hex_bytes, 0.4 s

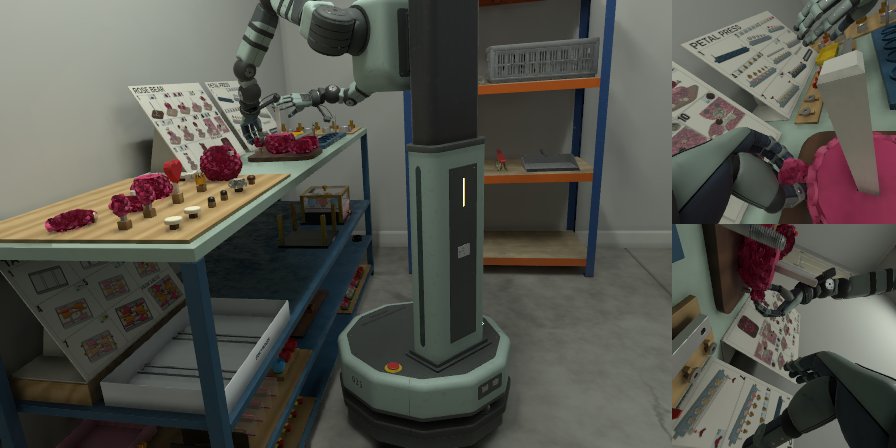R -208 109 1914, -86 43 28, -44 -35 -83, 81, tips 13 -10 103, 18 89 104, 3 89 105, -11 90 102. L -277 184 1705, 23 95 20, 60 2 -80, 28, tips 13 -18 104, 18 -58 105, 3 -59 105, -10 -53 102. Base. Camera 1026, -2 28 96, 100 7 0

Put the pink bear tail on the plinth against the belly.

8008008008008008000008008008008008008008008008008008008007E8809838800800800D5A800800800800800800800800800800800800800800800
